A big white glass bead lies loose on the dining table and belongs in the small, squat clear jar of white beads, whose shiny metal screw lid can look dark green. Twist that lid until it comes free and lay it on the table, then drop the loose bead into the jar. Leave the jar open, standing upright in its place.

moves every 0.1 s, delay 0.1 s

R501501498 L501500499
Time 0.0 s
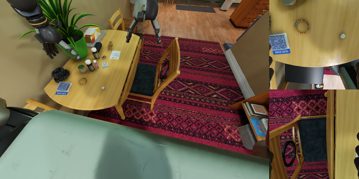C559 R508561359500600500402500521126t500425645i523574647m500574647r477574647e542496291 L403582353500600500598500478126t500576645i523426647m500426647r477426647e389487280

Li500498499r500498499
Li500490495r500490495
Li500486493r500486493
Li500480489r500480489
Li500484491r500484491
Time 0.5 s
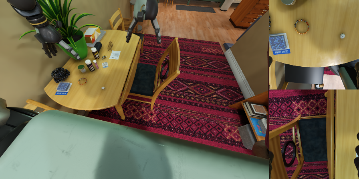C559 R508561359500600500402500521126t500425645i523574647m500574647r477574647e542496291 L403582353500600500598500478126t500576645i523416642m500426647r477416642e389487280

Li500487491r500487491
Li500491492r500491492
hold
hold
Ri500503499r500503499
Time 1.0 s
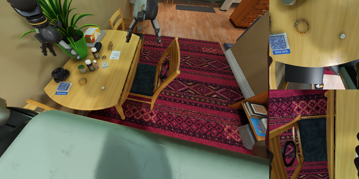C559 R508561359500600500402500521126t500425645i523574647m500574647r477574647e542496291 L403582353500600500598500478126t500576645i523399630m500426647r477399630e389487280

Ri500511495r500511495 Li500499500r500499500
Ri500517491r500517491
Ri500520489r500520489
hold
Ri500513491r500513491
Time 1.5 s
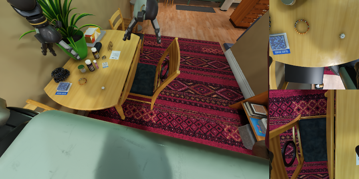C559 R508561359500600500402500521126t500425645i523592638m500574647r477592638e542496291 L403582353500600500598500478126t500576645i523397629m500426647r477397629e389487280

Ri500507494r500507494
hold
Ri500504496r500504496
Re497497496
Re499492493
Re499489490
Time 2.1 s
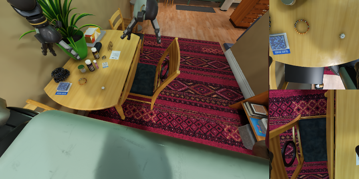C559 R508561359500600500402500521126t500424645i523599632m500574647r477599632e542496290 L403582353500600500598500478126t500576645i523398629m500426647r477398629e389487280

Re498486487
Re499482484
Re499487487
R501501497t500501500m500499500e500492491 L501501498t500499500m500501500
R499504499498499503500t500504500m500496500e501498497 L501505499501500500500t500496500m500505500
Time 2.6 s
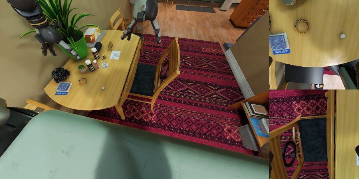C559 R508561359501600500402501521126t500424645i523599633m500574647r477599633e542490285 L403582353500600500598500478126t500576645i523398629m500426647r477398629e389487280

R496507500495497506500t500508500m500492500e503506506 L500510499503501500500t500492500m500508500e490509499
R492514501491494512500t500510500m500490500 L499521498505502499500t500490500m500510500e480517496
R486521502486493518500t500511500m500489500 L498533497508502498500t500489500m500510500
R483527503482493524500t500509500m500489500 L498542497510503497500t500491500m500511500
R481530504481494527500t500508499m500489499 L498546497511504497500t500492500m500511500
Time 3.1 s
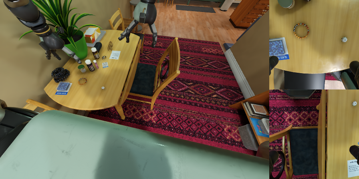C559 R503566359484598486402486515110t500435645i523599633m500563647r477599633e546495291 L402591353502600507597500476111t500565645i523398629m500437647r477398629e381494278

R481531504480497529500t500506499m500489499 L496545499511503498500t500494500m500511500
R480532503479501530500t500506500m500489500 L493541502511503498500t500494499m500511500
R481531502480506530500t500507500m500495500 L486534507509502498500t500494499m500511500
R482531501479509530500t500508500m500494500 L479528511508501498500t500493499m500504500
R482529501479512528500t500509500m500495500 L475521518506501498500t500492500m500505500
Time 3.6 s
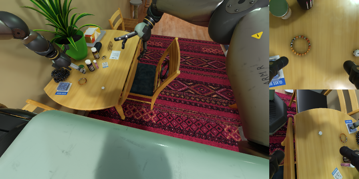C559 R491582361440565454421444525086t500444645i523599633m500548647r477599633e555527308 L399613355508596525596500471085t500556645i523398629m500453647r477398629e367511273

R482529500478515526500t500509500m500496500 L474517524505500499500t500491500m500504500
R482528500478517524500t500504500i500503497m500489500r500503497 L478514528503500499500t500491500
R483528500477519522500t500497500i500504496m500499500r500504496 L485511529502500500500t500496500m500510499
R484525499477519519500t500499500e515563488 L492510529t500503500m500501500
R483525497476520517500t500503499e520571479 L495509529t500501500
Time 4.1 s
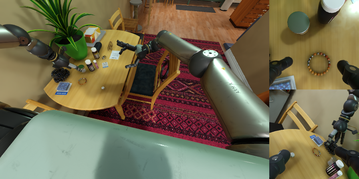C559 R480596362409509461465436568069t500452645i523598633m500539646r477598633e562563310 L386622368511594532595500470068t500546645i523398629m500460647r477398629e365521279

R483523497476520516500t500507499i500504496m500492499r500504496e521579468 L497509527t500497500
R485521498476520514500t500518498i500501499m500474495r500501499e513581457 L497508524
R484520499475521512500t500502500i500505496m500502500r500505496e502579446 L498506519t500499500m500501500
R484520499474522511500t500499500i500507494m500509501r500507494e489573438 L499503512t500488499i500502501m500520497r500502501
R484518498474522510500i500507494r500507494e479562436 L500501505t500499500i500500499m500499500r500500499
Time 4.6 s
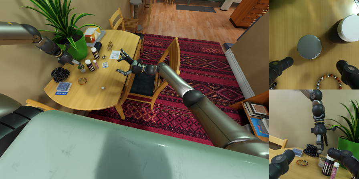C559 R470608363404473502510471595048t500461644i523597634m500527644r477597634e569605290 L384627383510594532595500470068t500545645i523398629m500459647r477398629e370523292

R485516498476520509500i500503497r500503497 L500500501t500499500i500499499m500496500r500499499
R489512498480516507500
R492508499487511505500 L501501499m500495500
R495504499493506503500
hold
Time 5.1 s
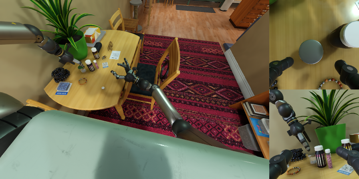C559 R465617364415469543541512590069t500456645i523602629m500542647r477602629e558628263 L384628385510594533595500470065t500542645i523397629m500460647r477397629e372523295

hold
hold
R500499499
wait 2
R500500498 L500499498
hold
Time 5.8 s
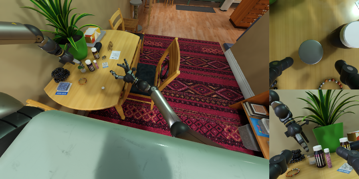C559 R464617364416469545542515589069t500456645i523603629m500543647r477603629e557629261 L384628385510594533595500470065t500542645i523397629m500459647r477397629e372523294

L501500498
hold
R501500499
L500501499t500499500
L500504500
L500508502
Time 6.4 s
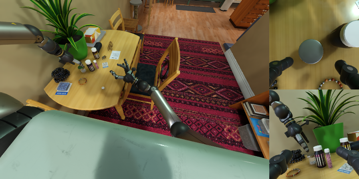C559 R464616364416469545542515589069t500456645i523603629m500543647r477603629e557629261 L384628385510594533595500470065t500542645i523397629m500459647r477397629e371523294

L499513505
L499516507
L501517506
L502514504
L502510503e508500510
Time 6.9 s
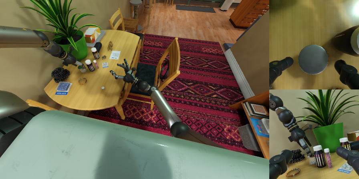C559 R464617364416469545542515589069t500456645i523603629m500543647r477603629e557629261 L383636388510594532595500470065t500542645i523397629m500459647r477397629e374526299

L501506501e508496508
L501503499
L501501499
hold
Lt500498500m500502500
Lt500495500m500505500
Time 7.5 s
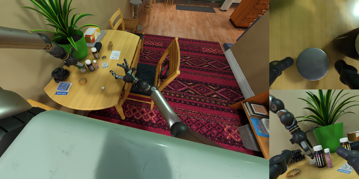C559 R464616364416469545542515589069t500456645i523603629m500543647r477603629e557629261 L384638389510594533595500470065t500542645i523397629m500459647r477397629e376526302

hold
Lt500495500m500505500
Lt500495500m500505500
Lt500495500m500505500
Lt500495500m500505500
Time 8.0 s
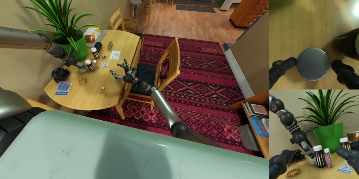C559 R464616364416469545542515589069t500456645i523603629m500543647r477603629e557629261 L384638389510594533595500470053t500536645i523397629m500466647r477397629e376526302

Lt500495500m500505500
Lt500499500m500502500
Lt500485496i500503503m500522494r500503503
Lt500473491i500506505m500540483r500506505
Lt500465485i500506505m500550474r500506505
Li500506505m500548475r500506505
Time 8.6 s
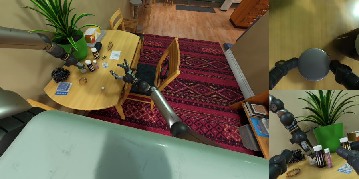C559 R464616364416469545542515589069t500456645i523603629m500543647r477603629e557629261 L384638389510594533595500470045t500532645i523399631m500470646r477399631e376526302

Lt500465486i500506505m500549475r500506505
Li500506505m500549474r500506505
Li500507505m500550474r500507505
hold
hold
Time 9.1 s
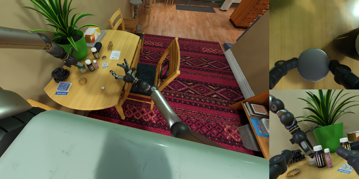C559 R464616364416469545542515589069t500456645i523603629m500543647r477603629e557629261 L384638389510594533595500470044t500531644i523408638m500470646r477408638e376526302

Li500502501r500502501
Li500503502r500503502
L501499500
Li500503502r500503502
L501500499i500501500r500501500
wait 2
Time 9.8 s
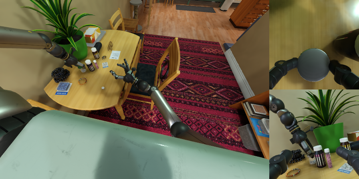C559 R464616364416469545542515589069t500456645i523603629m500543647r477603629e557629261 L384638389510594533595500470044t500531644i523415642m500470646r477415642e376526302

Li500503501r500503501
L500497498i500505502r500505502
L500493497
L500489494i500505502r500505502
L500486490
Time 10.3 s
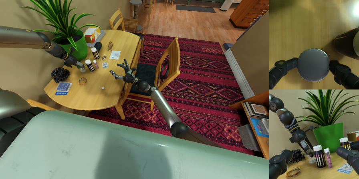C559 R464616364416469545542515589069t500456645i523603629m500543647r477603629e557629261 L384636388510594533595500470044t500531644i523419643m500470646r477419643e376525301

L499483482
L500481474
L501482468
L503482466
L507481466499499500500
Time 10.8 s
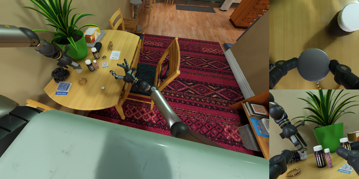C559 R464616364416469545542515589069t500456645i523603629m500543647r477603629e557629261 L383627376510594533595500470044t500531644i523422644m500470646r477422644e370520289

L512480469499497500500
L521480476499494500500
L530481485500490500500
L538483496500485500500
L543485503499482500500
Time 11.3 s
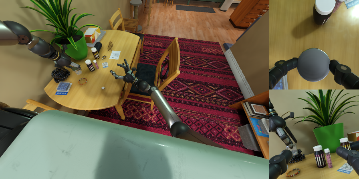C559 R464616364416469545542515589069t500456645i523603629m500543647r477603629e557629261 L394616365506594534598500482044t500531644i523422644m500470646r477422644e367513277

L548487506499481500500
L552488507500480500500
L551491507500480500500
L551493508500480500500
L552494508500480500500e543492539
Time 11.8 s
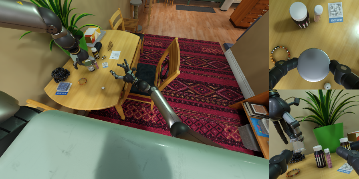C559 R464616364416469545542515589069t500456645i523603629m500543647r477603629e557629261 L420610368493594533598500519044t500531644i523422644m500470646r477422644e382504294

L552494508501480499500e537505538
L546495507501481499500e532510534
L538496505500485499500e529511528
L528497503500489500500e521510520
L518498501500493500500e516505512
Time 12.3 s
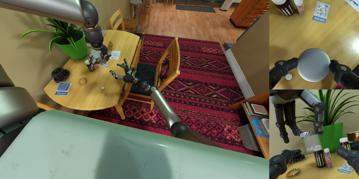C559 R463616364416469545542515589069t500456645i523603629m500543647r477603629e556629261 L444607372483594529587500550044t500531644i523422644m500470646r477422644e402505312

L509499500e509501506
L503500499501499500500
hold
hold
L501500499
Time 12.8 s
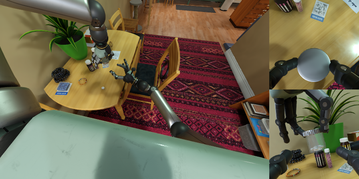C559 R463617364416469545542515589069t500456645i523603629m500543647r477603629e556629261 L447607373482594529584500554044t500531644i523422644m500470646r477422644e406506316

hold
R499500500t500501500m500499500
R495499502t500506500i500498502m500491499r500498502
R489499505t500502500i500501500m500499500r500501500
R484499508t500505500i500500501m500494500r500500501
R481499510t500499500m500502500
R479498510500501499500m500501500
